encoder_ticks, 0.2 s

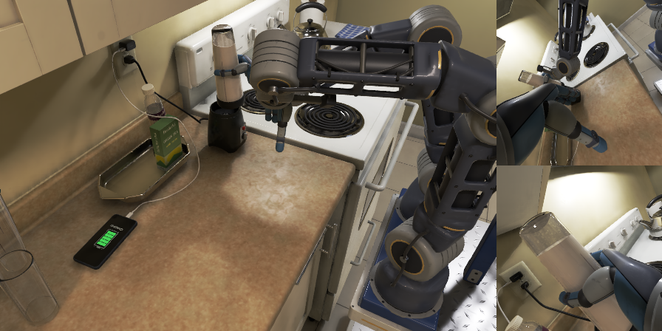R joints -13 13 4 112 44 -45 48, 803 -39 256, 91 41 -7, 41 -91 9, 47, tips 12 8 104, 16 69 104, 3 67 105, -11 72 102. L joints -25 -9 -47 96 31 88 -86, 517 189 271, 0 0 -100, -43 90 0, 81, tips 13 10 103, 18 -89 104, 3 -89 105, -11 -90 102. Torso joints 430. Camera 263 760 686, 39 -68 -63, -87 -49 -1
1901,2201,2093,3318,2549,1538,2590,47,12,8,104,16,69,104,3,67,105,-11,72,102,1762,1948,1519,3136,2397,3045,1070,81,13,10,103,18,-89,104,3,-89,105,-11,-90,102,430

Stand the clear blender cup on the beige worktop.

1865,2168,2082,3349,2594,1522,2406,32,15,39,98,17,49,101,4,55,101,-10,64,101,1762,1948,1519,3137,2397,3045,1069,81,13,10,103,18,-89,104,3,-89,105,-11,-90,102,430
